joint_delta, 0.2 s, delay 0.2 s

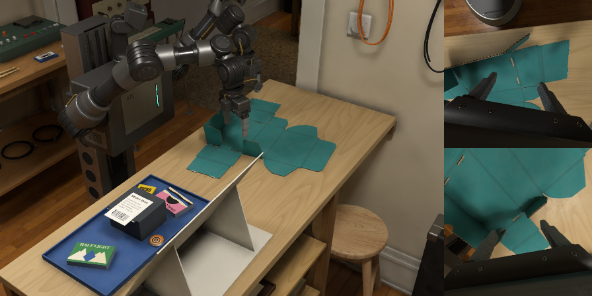R joints 137 -9 -124 64 -71 59 91, 555 -6 953, 3 5 -100, 94 -35 1, 90. L joints 149 28 -119 111 -69 44 150, 456 209 955, 9 -6 -99, 34 94 -3, 86. Torso joints 455. Base. Camera 1380 -1246 1879, -48 67 -56, 82 57 -1

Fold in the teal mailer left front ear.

R502512524529490477696506 L527561527581523498441500 B500500500
